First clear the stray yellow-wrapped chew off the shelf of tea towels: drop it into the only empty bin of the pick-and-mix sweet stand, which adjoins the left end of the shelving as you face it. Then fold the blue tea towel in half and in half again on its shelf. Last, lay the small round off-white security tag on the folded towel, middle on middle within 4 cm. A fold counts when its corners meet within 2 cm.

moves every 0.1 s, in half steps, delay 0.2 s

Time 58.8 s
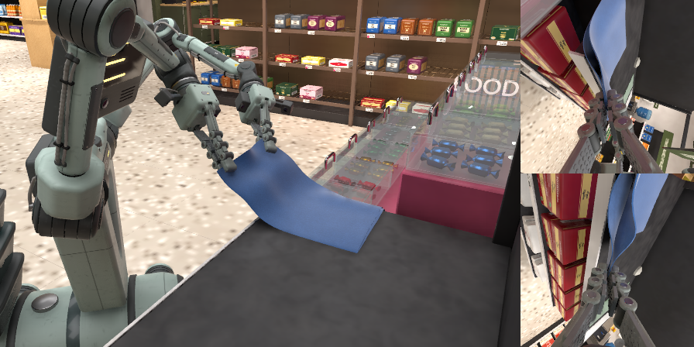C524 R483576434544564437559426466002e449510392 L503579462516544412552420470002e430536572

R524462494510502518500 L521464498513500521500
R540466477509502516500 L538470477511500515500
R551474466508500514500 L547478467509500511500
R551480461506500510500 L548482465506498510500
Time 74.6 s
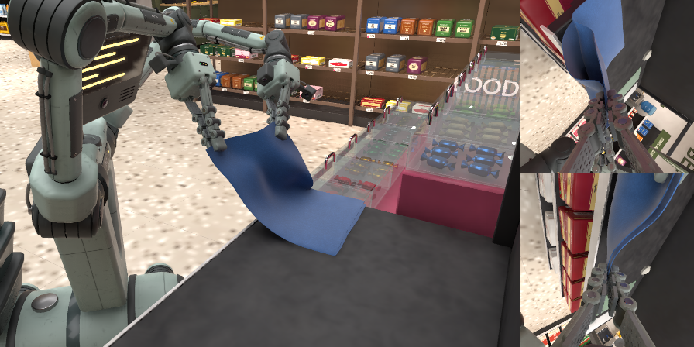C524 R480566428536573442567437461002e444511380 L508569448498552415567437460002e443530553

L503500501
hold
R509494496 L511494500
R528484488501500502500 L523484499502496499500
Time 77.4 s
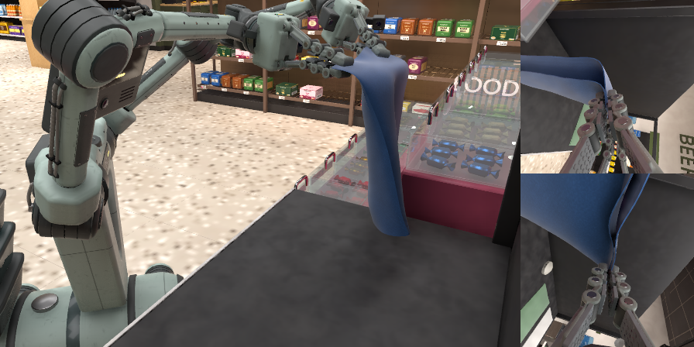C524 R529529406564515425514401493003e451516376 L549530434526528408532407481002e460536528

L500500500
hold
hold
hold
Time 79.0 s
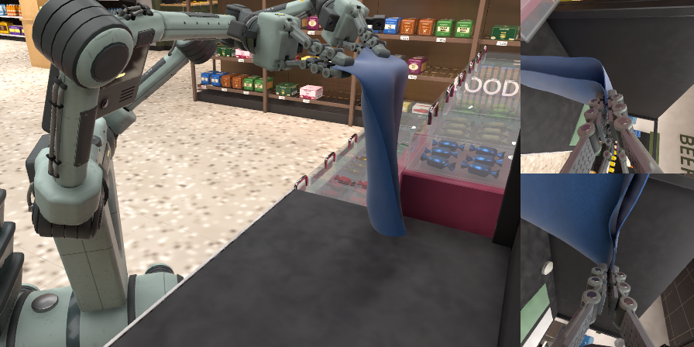C524 R529529406564515425514401493003e451516376 L549530434526528408533407481002e460536528

hold
hold
hold
R496516502506500508500 L498520501505500507500
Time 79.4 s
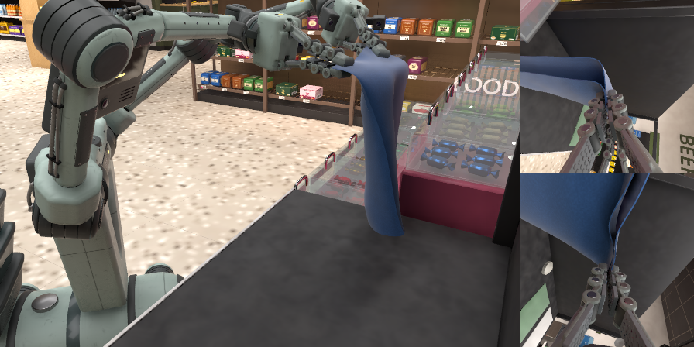C524 R529529406564515425514401493003e451516376 L549530434526528408533407481002e460536528

R490530506512500519500 L493538503509500516500
R478530514515500524500 L485542506510502518500
R465522521515500526500e492492506 L477536512510502518500
R458516524515500526500e481486512 L471532514510504520500
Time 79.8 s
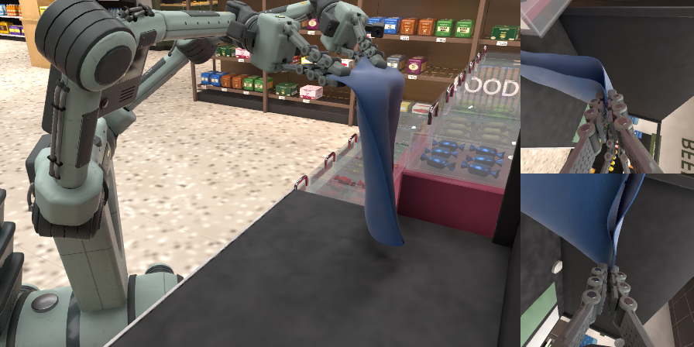C524 R526534407562527426526404486003e452517376 L548536435523535409540412476002e460536528

R456516525515502524500e478484516 L471528514509504520500
R460520523515502524500e480486515 L471532514509504520500
R463522524515500524500e483488511 L471534514509504520500
R460526523515500524500e486492508 L469534515509504520500
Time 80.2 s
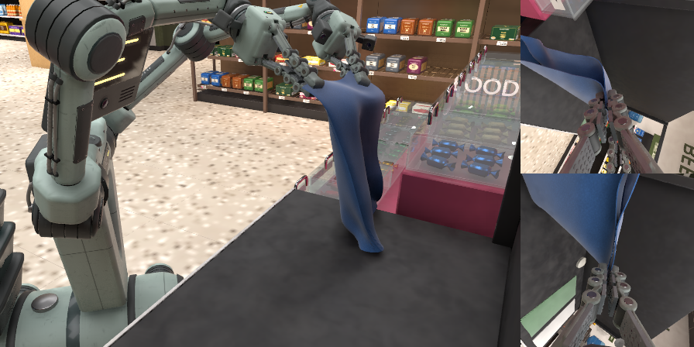C524 R516538413553548430545414475002e448514379 L541544438514544411553421469002e458535530

R461530521514500522500e491496504 L469534515508504518500
R469530519513500521500e496498502 L474534515507504517500e490492508
R474526515512500519500e501498502 L477530512508502514500e493492505
R484516509 L488516507e497498503
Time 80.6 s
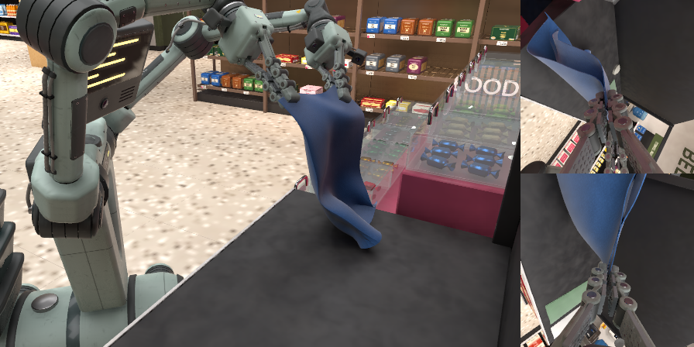C524 R509545418545563436558425467002e446512380 L534551442505550414563431464002e457534533

L496506502
R500500500501500502500 L500500500500500500500
L500500500
hold
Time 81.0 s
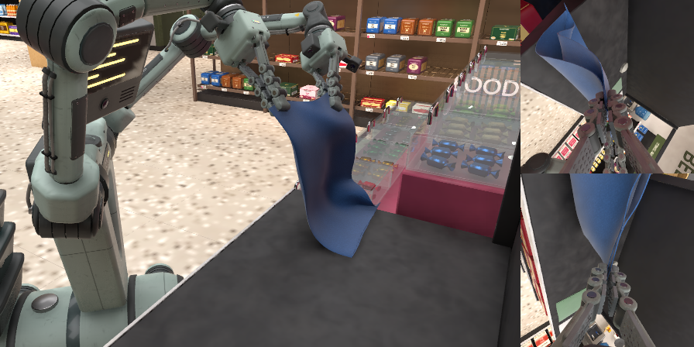C524 R507546419542565437560428466002e446512380 L533553442504551414564433462002e456534534

hold
hold
hold
hold
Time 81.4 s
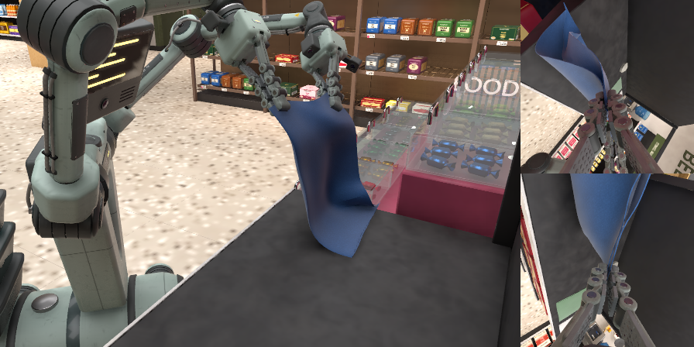C524 R507546419542565437560428466002e446512380 L533553442504551414564433462002e456534534

hold
hold
hold
hold
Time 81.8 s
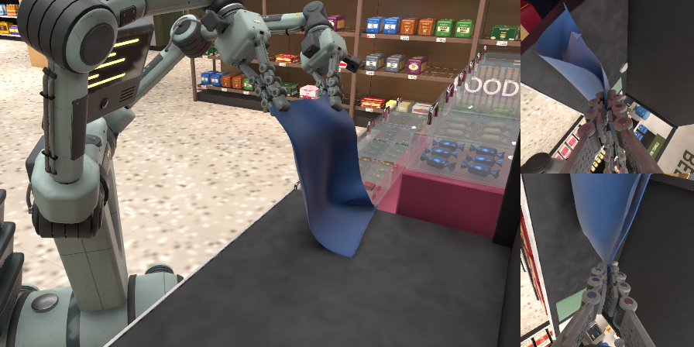C524 R507546419542565437560428466002e446513380 L533553442504551414564433462002e456534534

hold
hold
hold
hold
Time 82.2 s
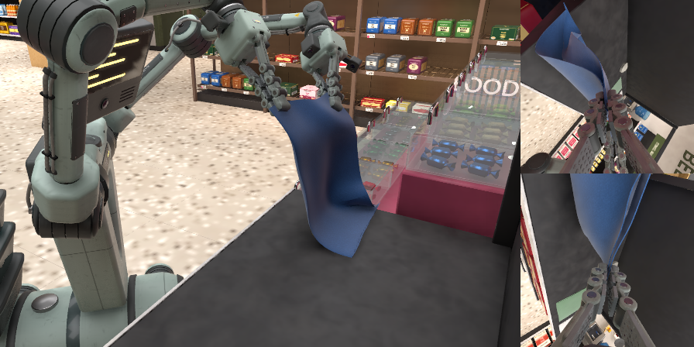C524 R507546419542565437560428466002e446513380 L533553442504551414564433462002e456534534

hold
hold
hold
hold
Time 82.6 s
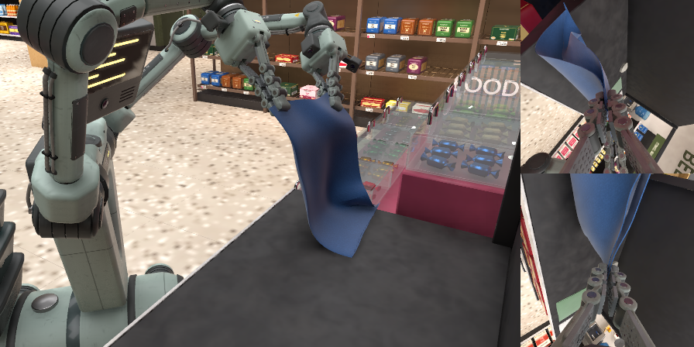C524 R507546419542565437560428466002e446513380 L533553442504551414564433462002e456534534

R496502502 L498500501
R485512506502500506500 L482502510503500501500
R474520511506500508500 L465504519505498502500
R467526514506500510500 L457508520506496504500
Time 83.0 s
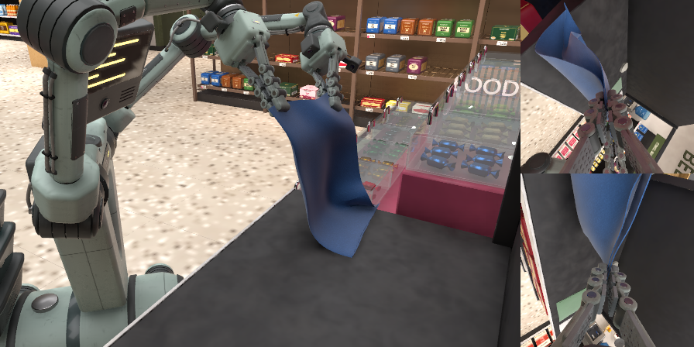C524 R505548420541567438562430465002e446513380 L531553443504552415564433462002e455533535

R462528514507500512500e495498498 L456512519506498504500
R462528514506502510500 L459518517505500502500
R461526516506502508500 L464524517503500503500
R461526516505500507500 L463528515e475492528
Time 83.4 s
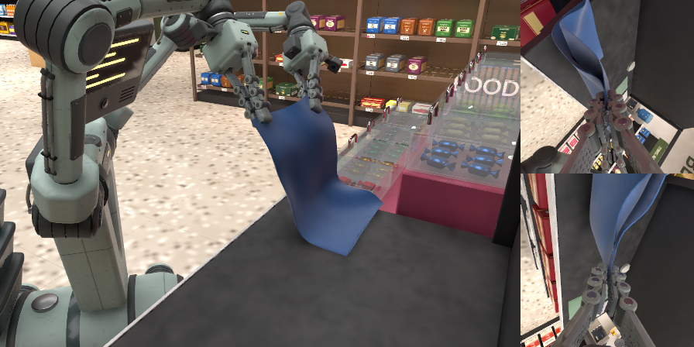C524 R497554423536572441566436462002e445512379 L521556447504555417566436461002e447528543

R462526514503500507500 L465530515e476494530
R466522512 L467526514499500498500e478498531
R472518510502500504500 L472524512e481500527
R483510505 L483514507e489500515
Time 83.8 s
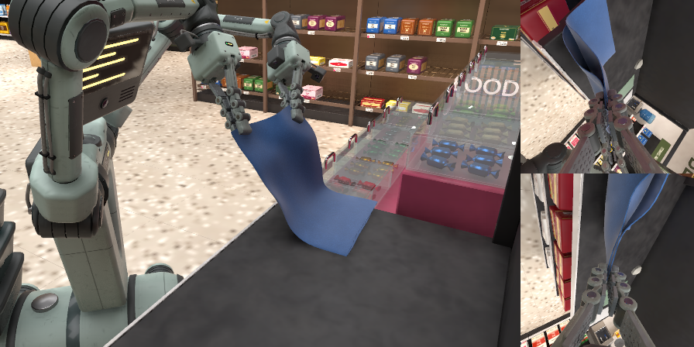C524 R489559426533575442569439461002e444512380 L514562451505555417566436461002e442527550

L494504502e497500503
Le499500498
hold
R500500500
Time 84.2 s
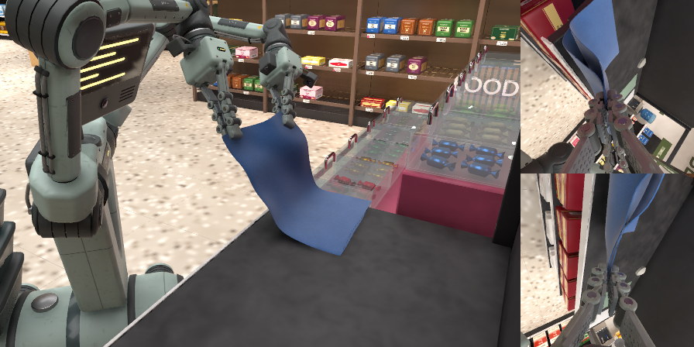C524 R488560426533575443569440460002e443511380 L512564451504555417566436461002e441527552

hold
R512502493 L507502497
R531506481 L519506488503500503500
R548510469 L529512481506498504500
R556512463 L534514477507498506500
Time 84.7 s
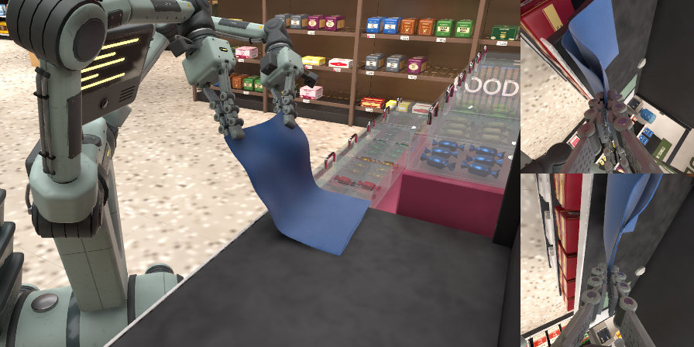C524 R492561423533575443569440460002e445513378 L515564450504557418567437460002e442528550

R557512465500500500500 L536514476507498506500
R557514465501500502500 L539516475507496506500
R558518463504500505500 L539520475508496508500
R556522463505500507500 L541522474508498508500
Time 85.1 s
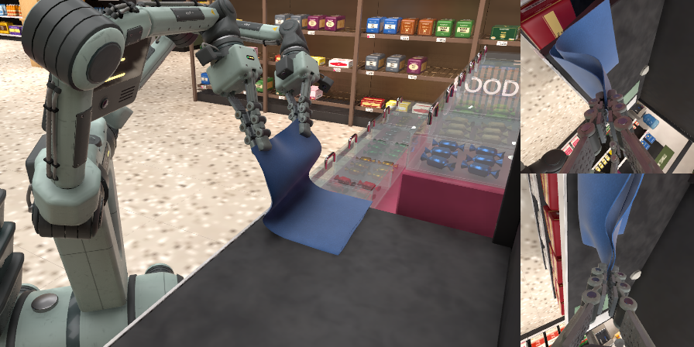C524 R505564415531576443570441459002e451517373 L523568444503561421571443458002e449529540

R555528466506500508500 L539526475508498508500
R552534469506498510500e525524481 L537530476508498510500
R549540471508498514500 L534532477506498510500
R545544473511500517500 L528536479506498508500
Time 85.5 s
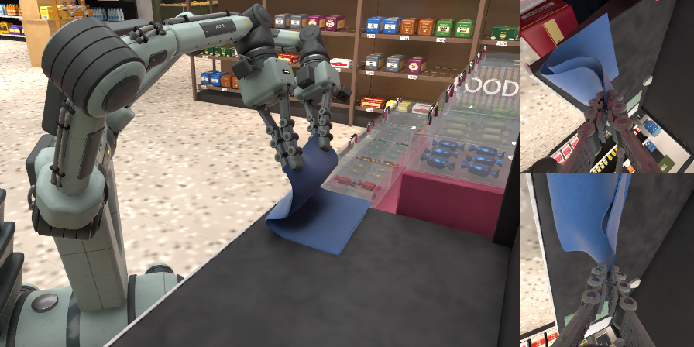C524 R516569409526581447574448457002e457523368 L531573440499565424574450456002e458533529

R537544476512500519500 L524538485508498508500
R529538481509500516500 L519534488507500506500
R519526488506500510500 L510522494504500505500
L504508498
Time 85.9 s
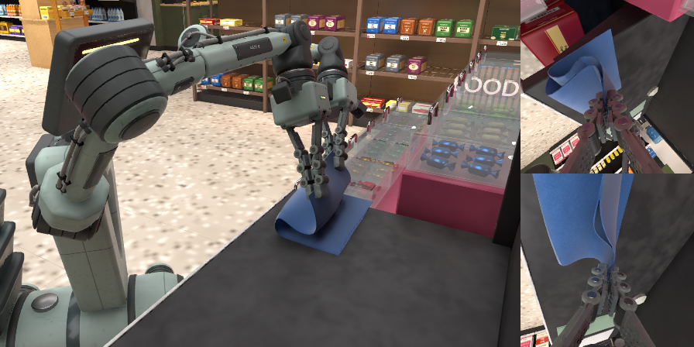C524 R525579403514588454580463453002e464530364 L537581436495569428577457454002e464540520

hold
hold
hold
hold
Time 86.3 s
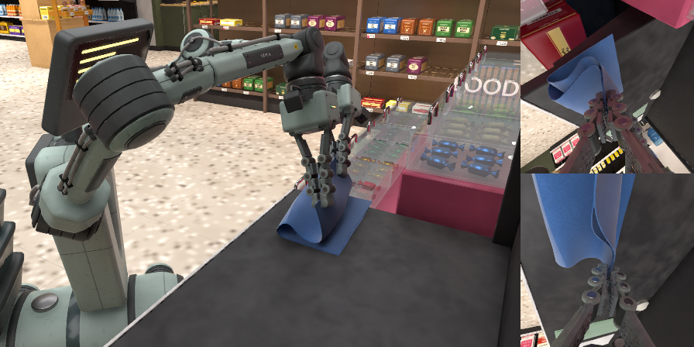C524 R525580403513588455581464453002e464531364 L537582435495569428578458454002e465541519

R484484509495500493500 L487486510497500497500
R467470520490500487500e474474511 L475472517495500493500
R457462527489500483500e469468515 L465462525494500492500
R455466527489500483500e472470516 L461468525495502493500
R453474528492500486500e474474515 L459478526495502493500
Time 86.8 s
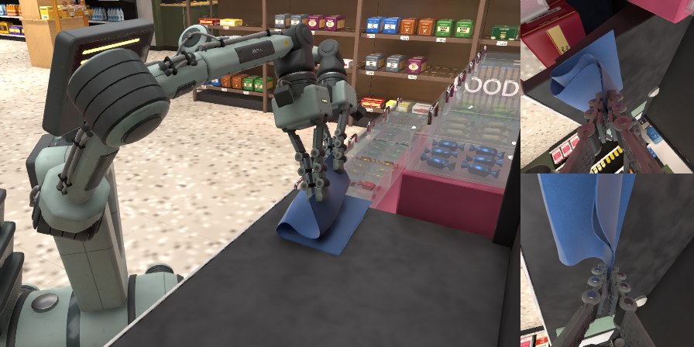C524 R519575407521584450577454456002e460527366 L532577439498567426576453455002e460535527

R451482529494502490500e476476516 L455486527496502495500
R453498528 L455502527497502497500
R464518522501500502500 L465520521
R493534505504500509500e525522487 L493534505502500504500
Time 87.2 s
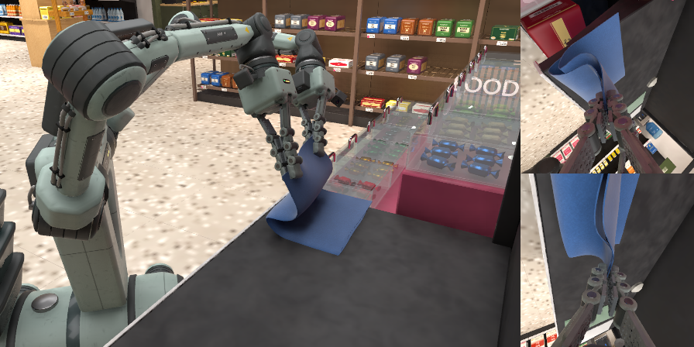C524 R509571413528579446573446458002e455522369 L522574444500565424574448456002e452530538

R522542486508500514500e544542475 L519540488505500507500
R543542473511502515500 L536538476508500508500
R547534472509500516500 L541528474507498506500
R547526472508498514500 L540522477504498505500
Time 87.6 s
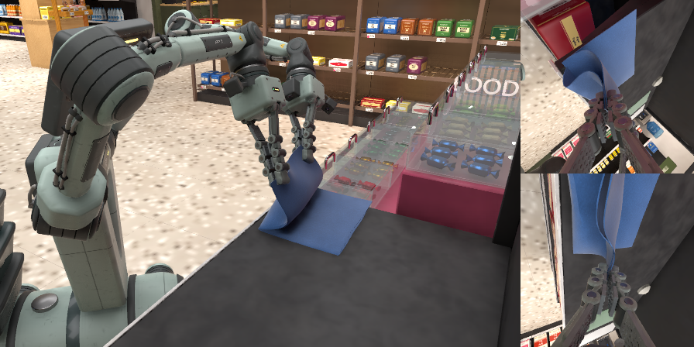C524 R510578412522583449576453456002e462528365 L524581444498566425575451455002e455533535

R549526471507500512500 L543522478504498505500
R548530469506500510500 L542526476504498505500
R544534471506500508500 L538526477503500503500
R537532476505500507500e513518495 L533526482502500504500
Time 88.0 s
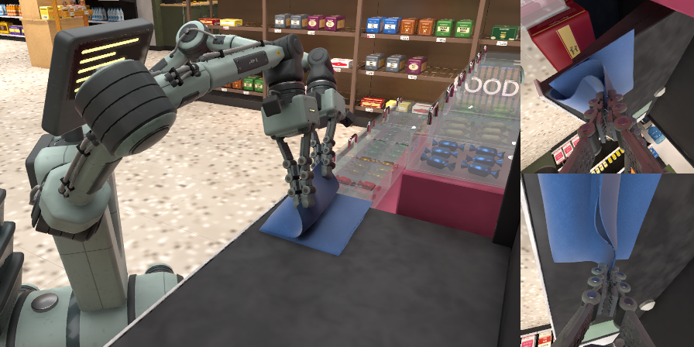C524 R521584406512588455581465453002e467535362 L533586438496569428577457454002e463540525

R531528481502500506500 L527524487
R517518489500500504500 L517516493
hold
hold
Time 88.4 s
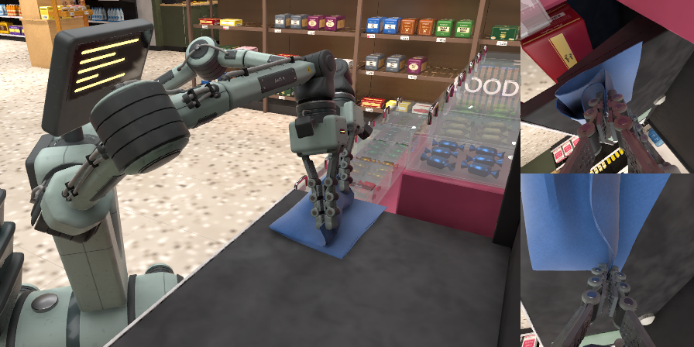C524 R528591401507591458583471452002e470538361 L539591434494569428578459453002e468546518

L501504502
hold
hold
R499494498 L501490502503498501500
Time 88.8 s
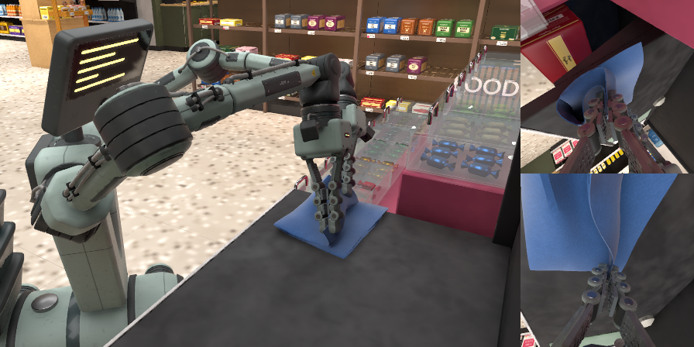C524 R528591401508591458583471452002e470538361 L539591434494569428578458454002e468546518

R499486498 L501478502504498500500
R497482499500500500500 L504474498504498498500
R497482499 L508474494503498497500
R500488500501500502500 L515480489502498495500
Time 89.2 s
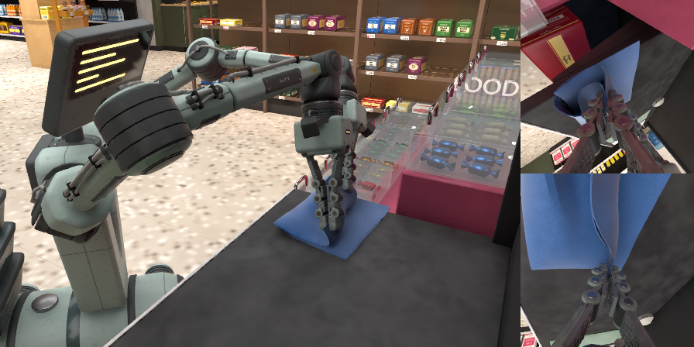C524 R528588401507591458583471452002e469537362 L540588434495571430579459454002e467545516

R500494500 L518488486502498495500e507512482
R500498500501500502500
L504500498
hold
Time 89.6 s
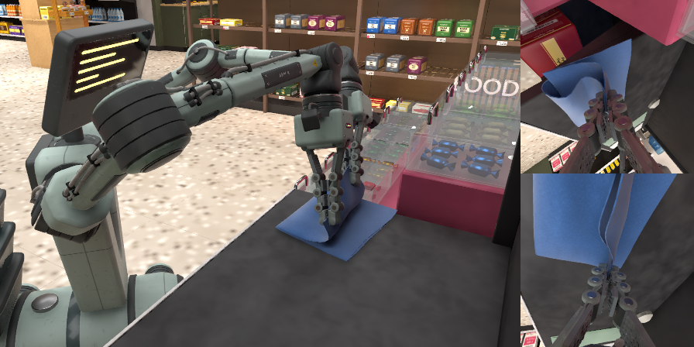C524 R528586401506591459583473452002e469537362 L543585432498572431578458454002e468546513

hold
R506502498 L510504494501500497500
R511504495501500502500 L519506488500500494500
R512508493502500504500 L522512484501498493500e507518491
R510510494502500504500 L521514487501496491500e510514498
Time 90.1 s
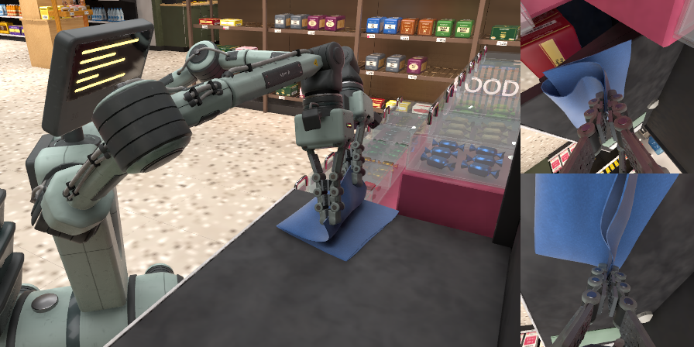C524 R529586401506591459583473452002e470537362 L544585431499572431577457454002e469548511

R508510494 L517518489501496491500
R508512494503500501500 L513518490501498493500
L508512494500498496500
hold
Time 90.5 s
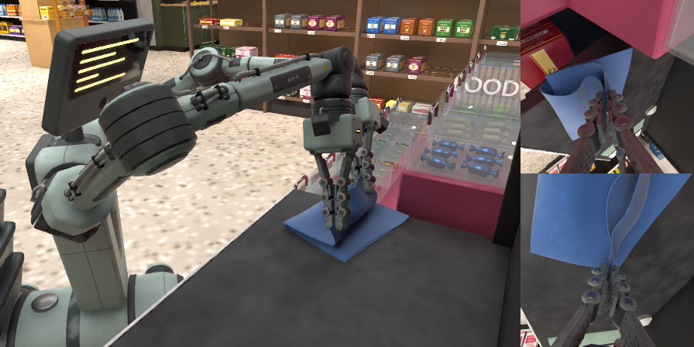C524 R531589399504592460584475451002e471539362 L549589428505573431575452455002e470551510

hold
hold
hold
R500502500499500503523 L500500500500500500523
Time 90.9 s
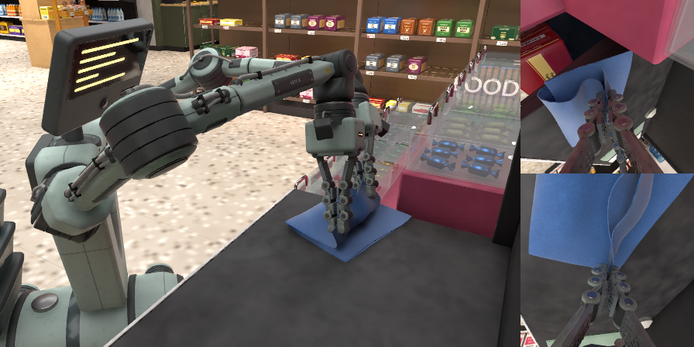C524 R532589399504592461584475451002e471539361 L549590428506572431575451456002e470550510

hold
R500500500500500500500
hold
hold
hold
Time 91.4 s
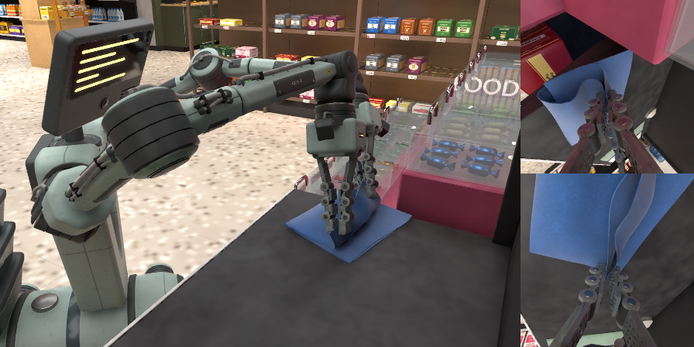C524 R532589399503592460584476451018e471539362 L549590428506572431575451456002e470550510

hold
L500500500
hold
hold
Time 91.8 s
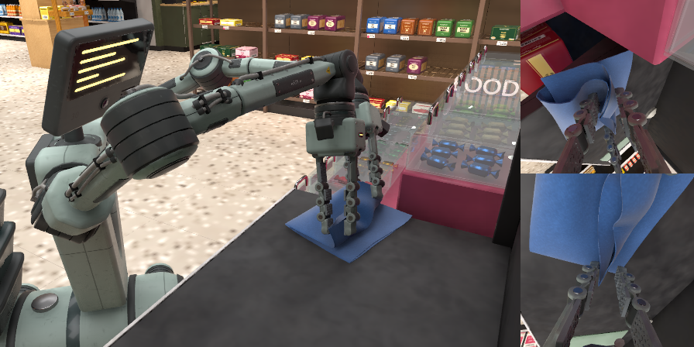C524 R532589399503592460584476451026e471539362 L549590428506572431575451456026e470550510

R505494496500500500518 L507488495500498494518
R508488494 L512476488499498487500
R508486494499500498500 L514472488498496486500
R510486494 L514474488498496486500
R510486494498498496500 L512482488496496486500
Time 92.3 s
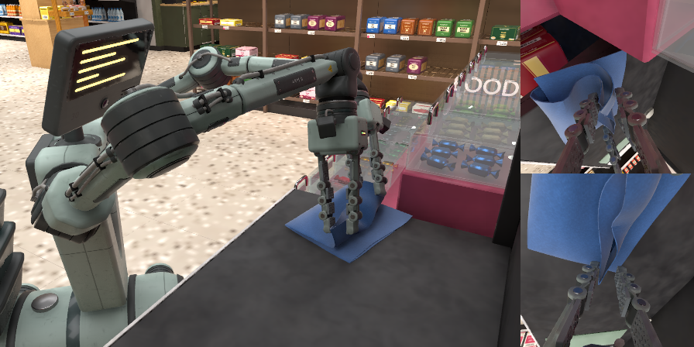C524 R533587398504592460584475451026e471539362 L551586426513571431572446457026e469548510

R512488493 L512488486496496484500
R511490491496500495500 L510492487498496484500
R511492491496500495500e495492504 L510494487498496486500
R511494489496500495500 L510496487496494486500
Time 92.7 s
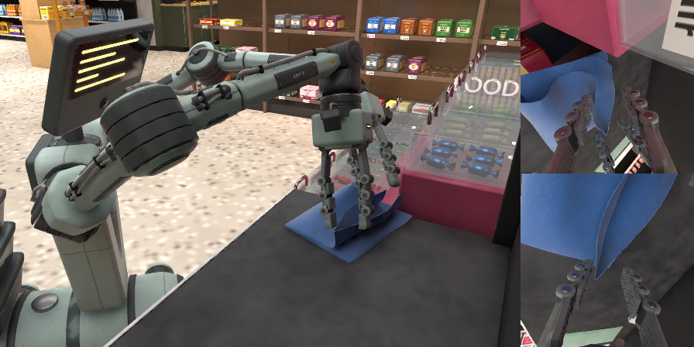C524 R535585397506591460583473452044e471538362 L554583423521568430567438460044e468545511

R512496488498500494500 L509494490496494484500
R511498489497500493500 L509494490496496484500
R511498489497500493500 L510496487496496486500
R511498489496500495500 L508496488497496488500
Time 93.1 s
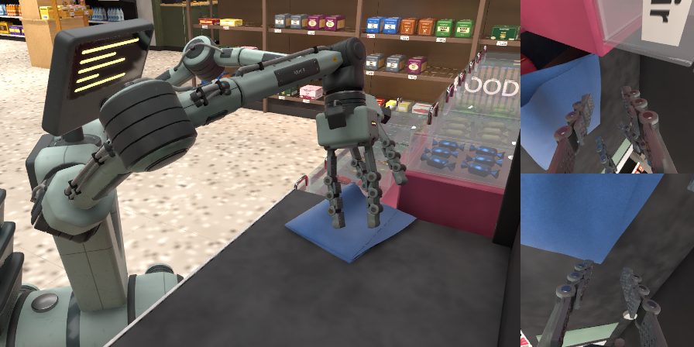C524 R538584394509590457582469452044e470537362 L556582421532564430561430464044e466543513

R510498492496500495500 L506496489497496488500
R505498496 L504496494499498492500
hold
hold
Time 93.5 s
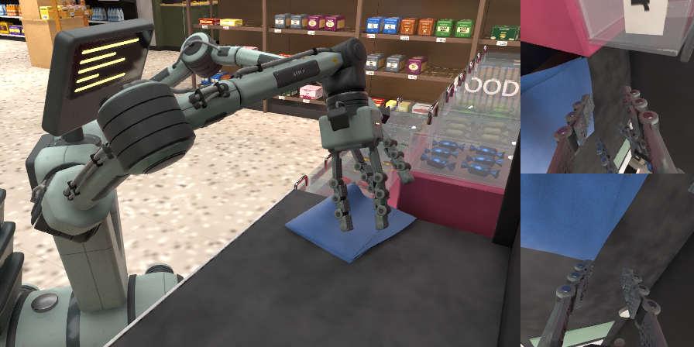C524 R540583392513588455581464453044e470537362 L557581418539559429555423467044e465542513

hold
L494498518496510495500
L489496537492520490500
L487494551490524487500
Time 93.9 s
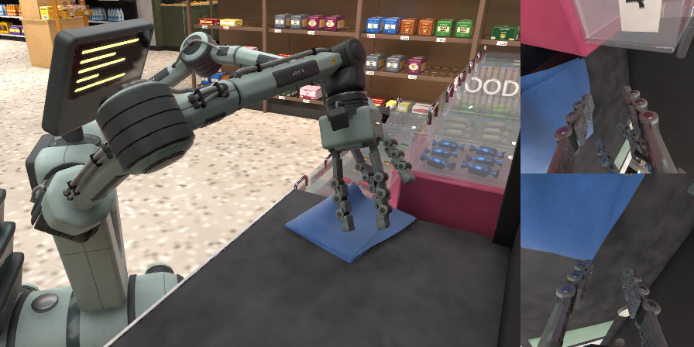C524 R540583392513588455581464453044e470537362 L557581419538558428553422466044e466542516

L482494551490528487500
L480492552490530487500
L481494553489530485500
L482498551489530485500
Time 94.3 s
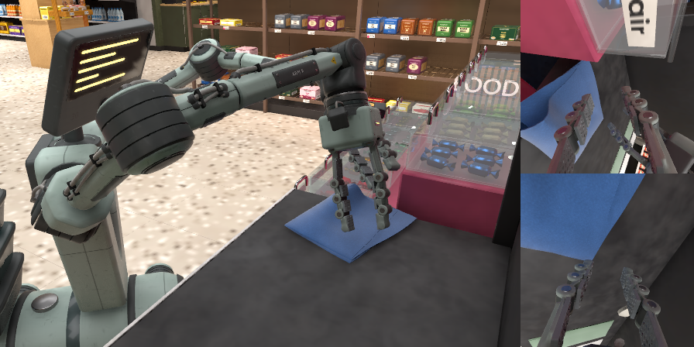C524 R540583392513588455581464453044e470537362 L553579432527547416535414463044e468550533

L485500547490530487500
L488504544490528487500
L488510540490526487500
L489514535489526489500
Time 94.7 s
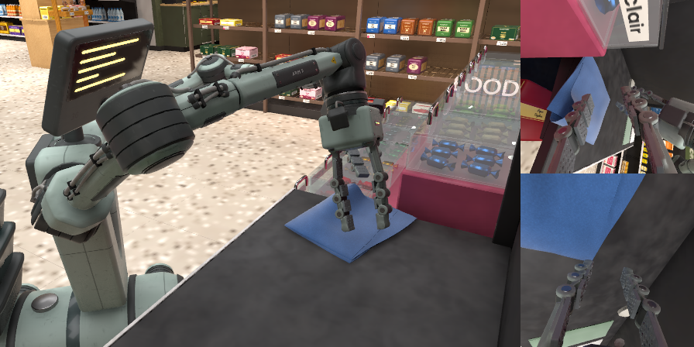C524 R540583392513588455581464453044e470537362 L550579441514539409520409464044e470561543

L490514532491528489500
L491516534490528487500
L490518528491524489500
L492528508494516492500
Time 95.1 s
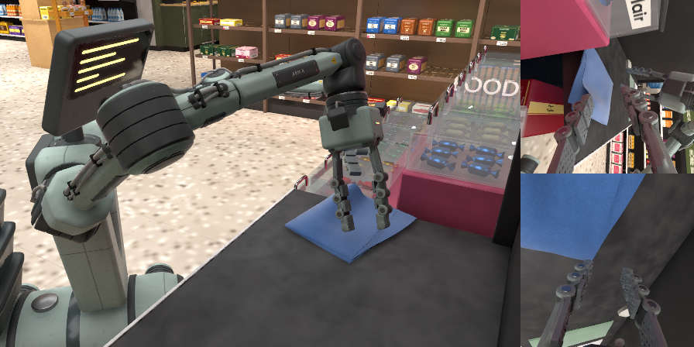C524 R540583392513588455581464453044e470537362 L547582449499532405503405468044e472571545

L495536487498508496500e510518487
L498526486e503506492
L500508494500500500500
hold
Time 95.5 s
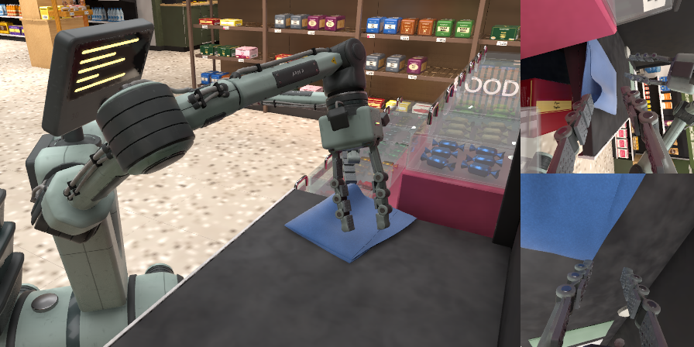C524 R540583392513588455581464453044e470537362 L546588449493529405498404471044e474576543

L500500500
L501500497
L501502482
L502502462
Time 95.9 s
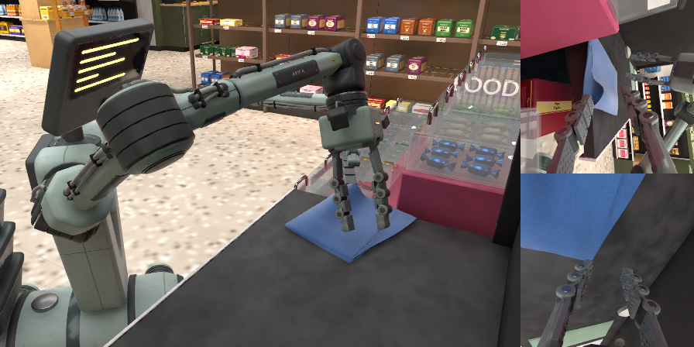C524 R540583392513588455581464453044e470537362 L546588448493529405497404471044e474576543

L500502452
L500502452
L506500458500496500500
L512498462500490500500
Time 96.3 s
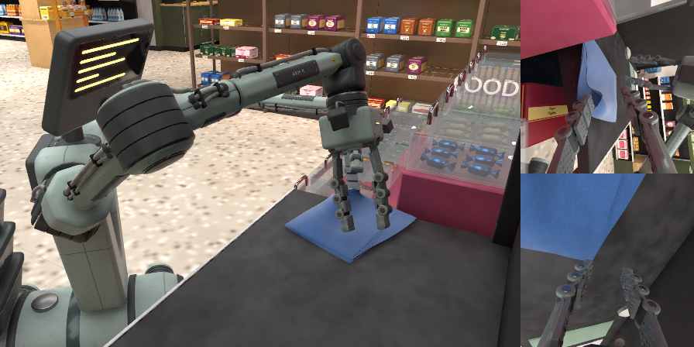C524 R540583392513588455581464453044e470537362 L546588439492529405498404471044e476576537

L514498470500486500500
L517500480500486500500
L520500485500486500500
L521500483500484500500
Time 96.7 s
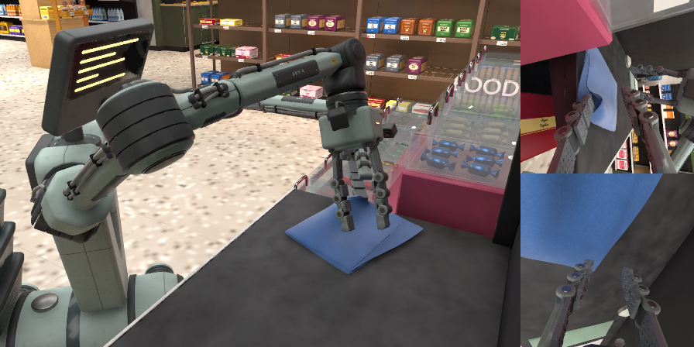C524 R540583392513588455581464453044e470537362 L550588432502529404501404471044e476575535

L518498481499484498500
L518498481499486498500
L519498483500486500500
L517500484500486500500
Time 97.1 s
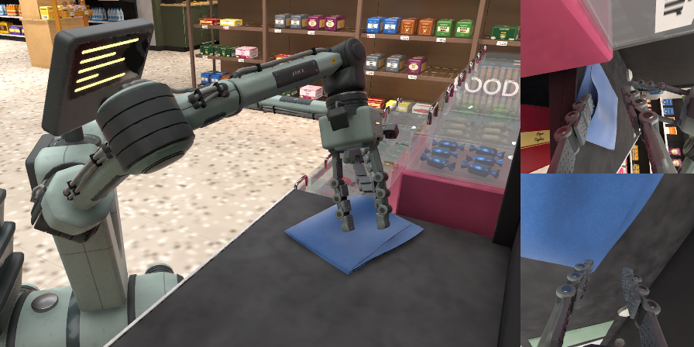C524 R540583392513588455581464453044e470537362 L554588428512529405503404471044e476574534

L509500490
hold
hold
L500500500
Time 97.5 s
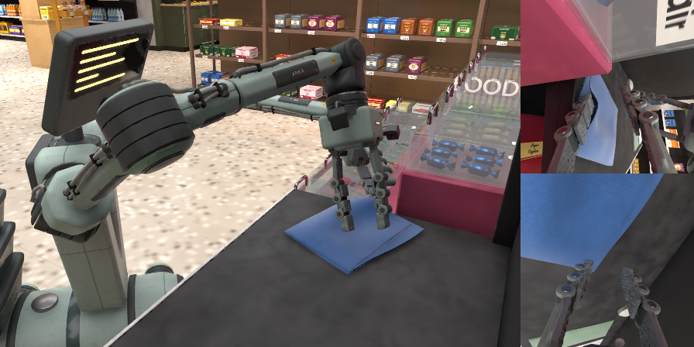C524 R540583392513588455581464453044e470537362 L556588426517529406505404471044e476573533

R500500500502502499534
R500500504503510497500
R498502510506520493500
R496502512507528491500
R496502512508532488500e499492509
